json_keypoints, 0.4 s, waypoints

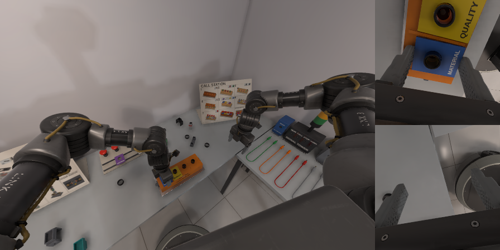R 451 -409 872, 0 0 -100, -97 -25 0, 89. L 411 4 820, 0 -1 -100, -96 -27 0, 63. Base. Camera 128 -24 1460, 67 -20 -71, -29 -96 0
{"right": {"points": [451.8, -409.2, 991.7, 504.2, -395.5, 871.4, 398.3, -423.3, 872.0]}, "left": {"points": [410.6, 4.7, 940.5, 371.2, -7.3, 820.4, 451.0, 15.3, 820.5]}, "base": [0.0, 0.0, 0.000]}

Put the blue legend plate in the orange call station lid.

{"right": {"points": [451.9, -409.2, 991.7, 504.3, -395.4, 871.4, 398.4, -423.2, 872.0]}, "left": {"points": [410.6, 5.3, 940.2, 364.0, -8.7, 820.1, 458.3, 18.0, 820.4]}}
